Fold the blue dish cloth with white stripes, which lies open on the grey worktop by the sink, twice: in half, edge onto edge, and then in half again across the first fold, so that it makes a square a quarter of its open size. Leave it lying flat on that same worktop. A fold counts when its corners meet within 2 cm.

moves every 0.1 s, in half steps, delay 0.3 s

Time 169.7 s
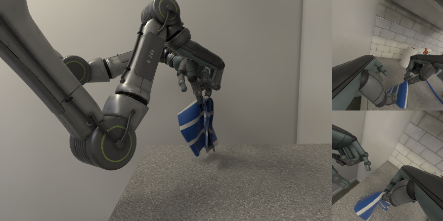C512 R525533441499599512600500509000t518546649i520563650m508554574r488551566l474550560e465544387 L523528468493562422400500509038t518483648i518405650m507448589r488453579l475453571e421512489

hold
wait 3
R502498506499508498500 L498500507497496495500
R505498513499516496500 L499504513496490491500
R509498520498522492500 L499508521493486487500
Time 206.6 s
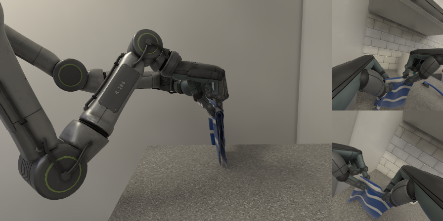C512 R532540433533593513594466501000t517545649i520562650m508554574r488551566l474550560e441554381 L533542453513557419407536510000t518455649i520438650m507447575r488449567l474450561e422515480

hold
hold
hold
hold
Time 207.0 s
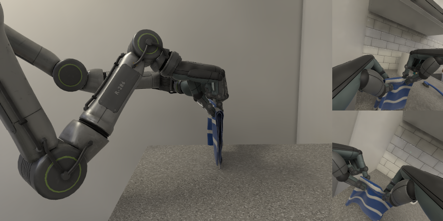C512 R532540433533593513594466501000t517545649i520562650m508554574r488551566l474550560e441554381 L533542453513557419407536510000t518455649i520438650m507447575r488449567l474450561e422515480

hold
hold
hold
hold
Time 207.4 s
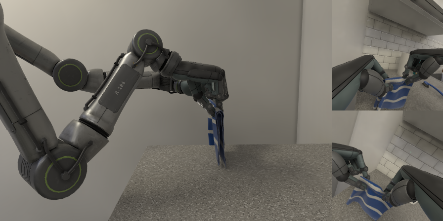C512 R532540433533593513594466501000t517545649i520562650m508554574r488551566l474550560e441554381 L533542453513557419407536510000t518455649i520438650m507447575r488449567l474450561e422515480

hold
hold
hold
hold
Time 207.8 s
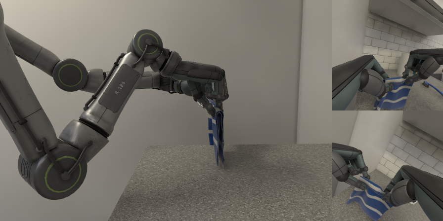C512 R532540433533593513594466501000t517545649i520562650m508554574r488551566l474550560e441554381 L533542453513557419407536510000t518455649i520438650m507447575r488449567l474450561e422515480

hold
hold
hold
hold
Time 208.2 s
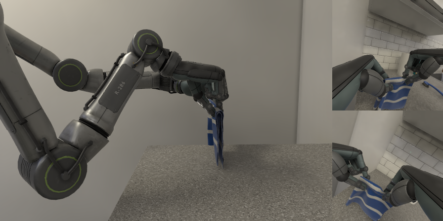C512 R532540433533593513594466501000t517545649i520562650m508554574r488551566l474550560e441554381 L533542453513557419407536510000t518455649i520438650m507447575r488449567l474450561e422515480

hold
hold
hold
hold
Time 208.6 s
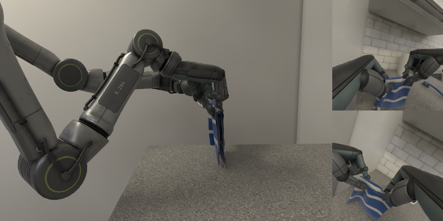C512 R532540433533593513594466501000t517545649i520562650m508554574r488551566l474550560e441554381 L533542453513557419407536510000t518455649i520438650m507447575r488449567l474450561e422515480

hold
hold
hold
hold
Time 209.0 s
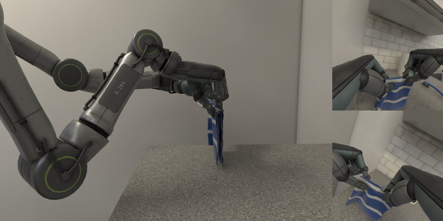C512 R532540433533593513594466501000t517545649i520562650m508554574r488551566l474550560e441554381 L533542453513557419407536510000t518455649i520438650m507447575r488449567l474450561e422515480

hold
hold
hold
hold
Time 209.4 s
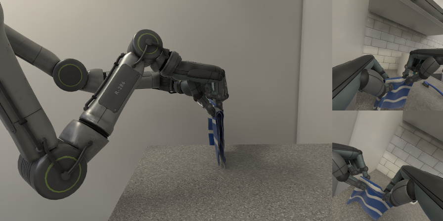C512 R532540433533593513594466501000t517545649i520562650m508554574r488551566l474550560e441554381 L533542453513557419407536510000t518455649i520438650m507447575r488449567l474450561e422515480

hold
hold
hold
hold
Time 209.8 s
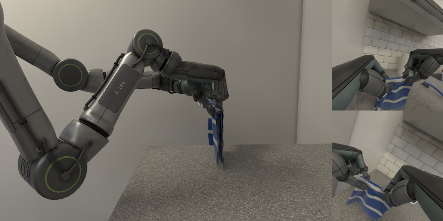C512 R532540433533593513594466501000t517545649i520562650m508554574r488551566l474550560e441554381 L533542453513557419407536510000t518455649i520438650m507447575r488449567l474450561e422515480

hold
hold
hold
hold
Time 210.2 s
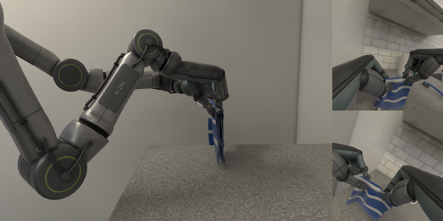C512 R532540433533593513594466501000t517545649i520562650m508554574r488551566l474550560e441554381 L533542453513557419407536510000t518455649i520438650m507447575r488449567l474450561e422515480

hold
hold
hold
hold
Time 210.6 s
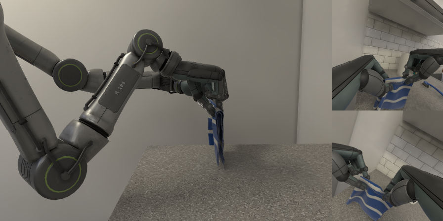C512 R532540433533593513594466501000t517545649i520562650m508554574r488551566l474550560e441554381 L533542453513557419407536510000t518455649i520438650m507447575r488449567l474450561e422515480

hold
hold
hold
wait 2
R494506500503498495500 L492504500499502496500
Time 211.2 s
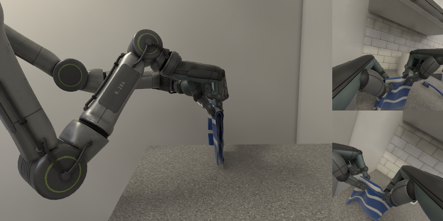C512 R532540433533593513594466501000t517545649i520562650m508554574r488551566l474550560e441554381 L533542453513557419407536510000t518455649i520438650m507447575r488449567l474450561e422515480

R491514498504498491500 L490512501498502492500
R487520497507496488500 L488518501499504488500
R485520498509496485500 L485518500498504486500
R483518498509494487500 L484516500498504486500
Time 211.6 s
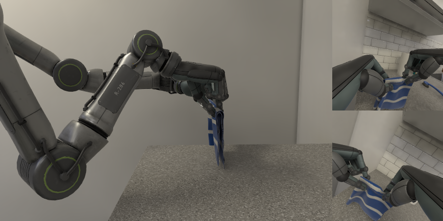C512 R532541433535593514594465501000t517545649i520562650m508554574r488551566l474550560e439554380 L533543453513557419408537511000t518455649i520438650m507447575r488449567l474450561e422515480

R481516499511492487500 L481514499496504486500
R479512497511490487500 L477510500496504486500
R476510496512488489500 L475508500496504486500
R474506495512486489500 L473506501496504486500
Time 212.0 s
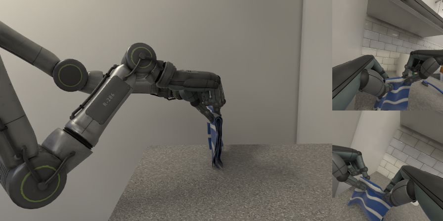C512 R530544433541589519591458502000t517545649i520562650m508554574r488551566l474550560e430556377 L531546453516555418411544512000t518455649i520438650m507447575r488449567l474450561e421516481

R474506496512486489500 L473504501495504487500
R474506496512486489500 L473504501495504487500
R474508496510486489500 L473506499495504489500
R472510497510484489500 L471508499497504488500
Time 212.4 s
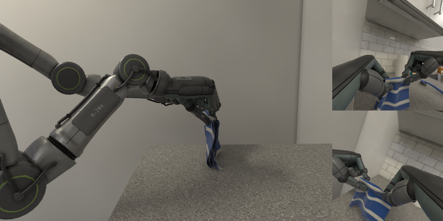C512 R527545433545585527588452506000t517545649i520562650m508554574r488551566l474550560e422558372 L528547453518552416415551513000t518455649i520438650m507447575r488449567l474450561e419518481

R470512496510484491500 L470508497496504486500
R465516493510484491500 L467512498498506486500
R463518493510484491500 L462516498498506486500
R461520494511484493500 L460518498498506486500
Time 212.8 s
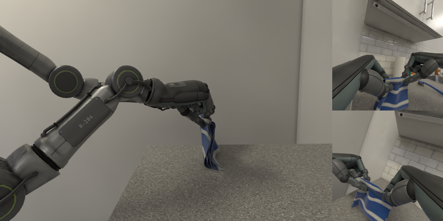C512 R523547433547581535584447511000t517545649i520562650m508554574r488551566l474550560e415559366 L524549453520549415419557514000t518455649i520438650m507447575r488449567l474450561e416521481

R461522494511482493500 L460520496498506486500
R463522493509482494500 L460520496498506486500
R465520495509484494500 L464518497498506486500
R476514496 L474512496
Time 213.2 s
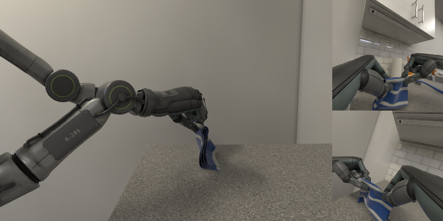C512 R517550433547577544581443515000t517545649i520562650m508554574r488551566l474550560e407559360 L519552453521547414424563516000t518455649i520438650m507447575r488449567l474450561e413525481

hold
L492500500
hold
hold
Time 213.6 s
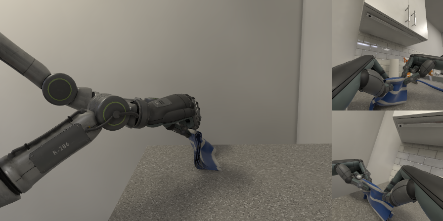C512 R513553432546574549578440518000t517545649i520562650m508554574r488551566l474550560e402558355 L515554452521545413428568517000t518455649i520438650m507447575r488449567l474450561e411526480

L496496499
hold
hold
hold
R485510500502496501500 L485508500504502499500
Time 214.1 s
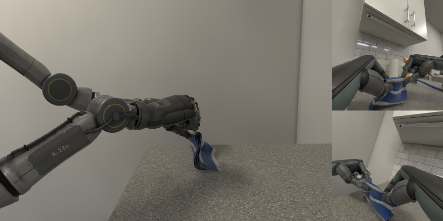C512 R513553432545574550578440518000t517545649i520562650m508554574r488551566l474550560e402558355 L515554452521545413428568517000t518455649i520438650m507447575r488449567l474450561e411526480

R475522498503492503500 L475520498506502498500
R466532497505490505500 L465528499508504498500
R462534498506490507500 L462530498507504496500
R462536498506490507500 L460532498507506496500
R465536499506490507500 L462532498508506498500
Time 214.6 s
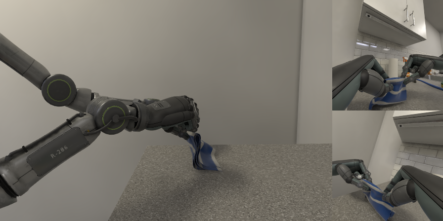C512 R511555432543574551578441520000t517545649i520562650m508554574r488551566l474550560e400558353 L513557452521546414429567519000t518455649i520438650m507447575r488449567l474450561e409529480

R467534498504490507500 L465530499510506499500
R468532498502492508500 L468528498510506499500
R470530497502492506500 L468526498510506499500
R470530497500492506500 L468528498510506499500
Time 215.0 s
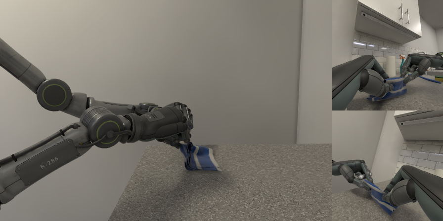C512 R505561432538574556579443522000t517545649i520562650m508554574r488551566l474550560e395557350 L507562452519550415430568524000t518455649i520438650m507447575r488449567l474450561e406532479

R471528499500492506500 L471526499510508499500
R473526499500492506500 L473524499510508499500
R479520499 L479516499
hold
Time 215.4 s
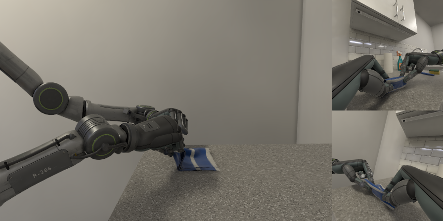C512 R501566432533575558580445525000t517545649i520562650m508554574r488551566l474550560e392556348 L502567452517555418431566530000t518455649i520438650m507447575r488449567l474450561e403534478

hold
R496498499501500502500
R498498501
hold
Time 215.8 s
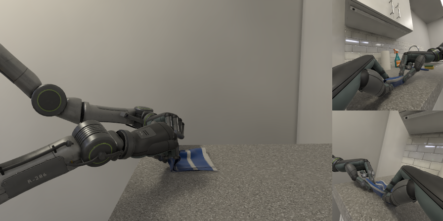C512 R498570432529576558581447527000t517545649i520562650m508554574r488551566l474550560e390556347 L500570452515557419432565534000t518455649i520438650m507447575r488449567l474450561e402535478

hold
hold
hold
hold
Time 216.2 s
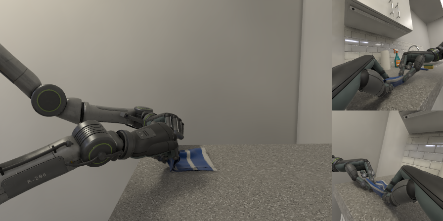C512 R498570432529576559581448527000t517545649i520562650m508554574r488551566l474550560e391556348 L499570452514558419432565534000t518455649i520438650m507447575r488449567l474450561e402535478

L498498501
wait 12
Rt503529489
Rt502520492i502482492m500499503r500499502l501499502 Lt502482493i503516493m500500503r500501502l501501502
Rt501503497i499504499m500498509r500498504l501497504 Lt501498498i500498499m500502508r500501505l501501504
Rt501490499i499512499m500499508r500497509l501497510 Lt500508499i498486500m500501508r500502510l501503507
Rt501487500i499514499m500498506r500498506 Lt500511500i498485500r500502508l501502507
Rm500498505 Lt500511501i498487500m500500503r500501505l500501505
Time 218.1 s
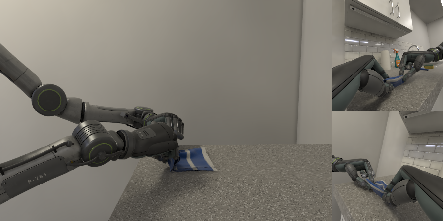C512 R498570432529576559581448527000t517546649i519564650m508553576r488551568l474549561e391556348 L500570452514558419432565534000t518455648i520438650m507447577r488450568l474451562e403534478

Rt500496500i499504500m500499504r500500502 Lt500504501i499495500m500500503r500500502l500500502
Rr500500502 Li500499500r500500502l500500502
R496498499t500499500i499500500m499501502r500500502 L496496499t500501500m500500503
R486496495499498502500r500500502 L484494502502498499500t500501500
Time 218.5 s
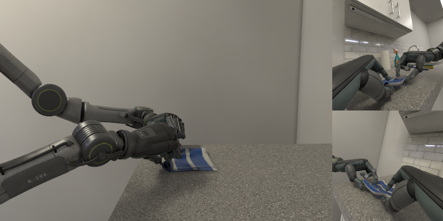C512 R498570432529576559581448527012t518534648i518577649m508550586r488548575l474546570e391556348 L500570452514557419432565534012t518466648i518423649m508448585r488452577l475453570e403534478

R475492492495494505500t500498500i500501500r500500502 L472492503502498501500i500499500
R467484486494492508500t500499500 L463486508501496504500
R468476481492490510500t500499500i500501500 L462478514500496506500t500501500
R476460473491490513500 L467462525499492511500i500499500
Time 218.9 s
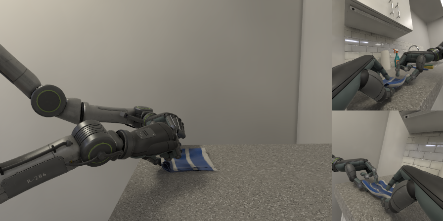C512 R496570431527576558581449528014t518533648i518578649m507551588r488548578l475547571e390556347 L498570452515558420432565535014t518467648i518422649m508448588r488452579l475454571e400536477

R487444466489490513500t500499500i500501500 L476448535496490516500
R502436460487488512500 L490442540495488520500
R515440455484484508500 L502442541496488524500
R531454454479480506500 L516452539498488525500
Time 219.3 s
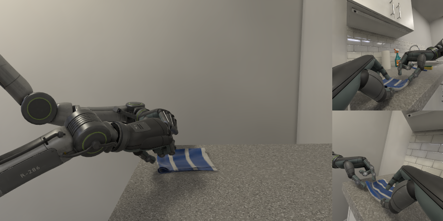C512 R492564428520581556583456535015t518532648i518579649m507551588r488548578l475547571e392556343 L493565456515559420427561532015t518468648i518421649m508448588r488452579l475454571e393541475

R544466455475476500500 L531462537500486525500
R553474457475474498500 L538468535502486522500
R557478456474474496500 L542470534502486522500
R557478456474474496500 L540472535504486522500
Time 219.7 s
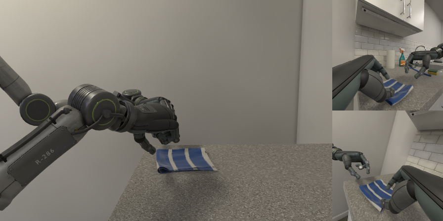C512 R496557420511587549580463547016t518532648i518579649m507551589r488548578l475547571e412557329 L495557462512559421418551526015t518468648i518421649m508448588r488452579l475454571e393541478

R555478457474472496500 L540472535504486524500
R555480457474472496500 L538472535504486522500
R553480457476474496500 L538472533504486522500
R546482463478478495500 L533476531503488520500
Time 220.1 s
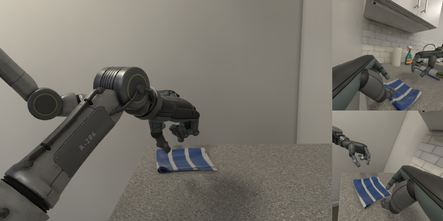C512 R505554413507593537571470563016t518532648i518579649m507551589r488548578l475547571e439550313 L502553468510562422410539520015t518468648i518421649m508448588r488452579l475454571e398537483

R536484470482482496500 L527480524502490516500
R522488482 L516486514
L506492507501496504500
hold
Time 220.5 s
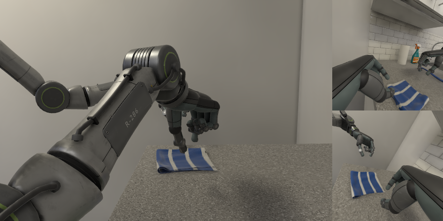C512 R513552406504596526561477576016t518532648i518579649m507551589r488548578l475547571e458540303 L508550473508564424405528514015t518468648i518421649m508448588r488452579l475454571e403532487

hold
hold
R490504511498492501500
R483510523494482502500
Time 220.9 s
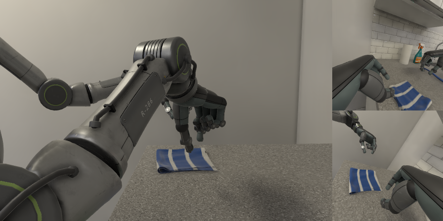C512 R514551405504597524560478577016t518532648i518579649m507551589r488548578l475547571e461537302 L509549474508565424404526513015t518468648i518421649m508448588r488452579l475454571e404531487

R476514533492474500500
R473514538492470500500
R469514541492468500500 L496498501
R469514541490468501500
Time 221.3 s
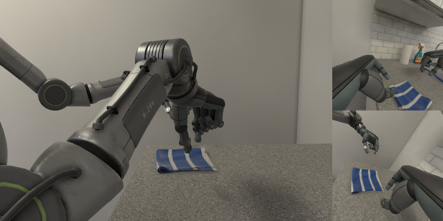C512 R513553407502598522554481582016t518532648i518579649m507551589r488548578l475547571e461539306 L509549474508565424404526513015t518468648i518421649m508448588r488452579l475454571e404531487

R469516541490468501500
R469514541490468503500
R469516541490468503500
R469516541490468503500
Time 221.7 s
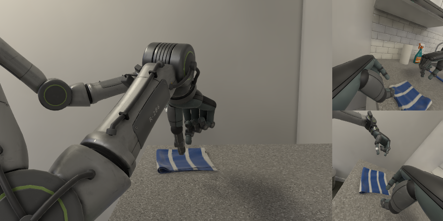C512 R508555414499599517539485591016t518532648i518579649m507551589r488548578l475547571e461544316 L509549474508565424404526513015t518468648i518421649m508448588r488452579l475454571e404531487

R469516541492468500500
R469516541492468500500
R469514541490468501500
R469516541490470501500
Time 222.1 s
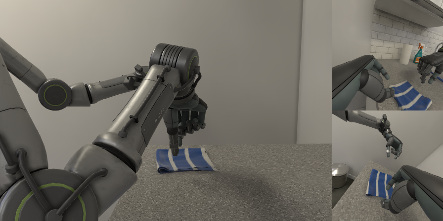C512 R504559420495599511522490597016t518532648i518579649m507551589r488548578l475547571e461548328 L509549474508565424404526513015t518468648i518421649m508448588r488452579l475454571e404531487

R471520539492472500500
R472526536494478502500
R477532531496486501500
R481536524
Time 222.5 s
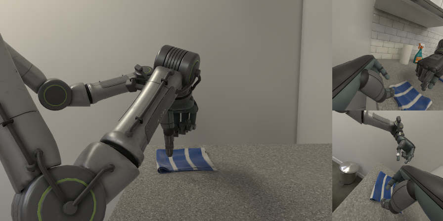C512 R499562426494600505505496600016t518532648i518579649m507551589r488548578l475547571e460551340 L509549474508565424404526513015t518468648i518421649m508448588r488452579l475454571e404531487

R488532516
R490526509
R493520504
R494516502
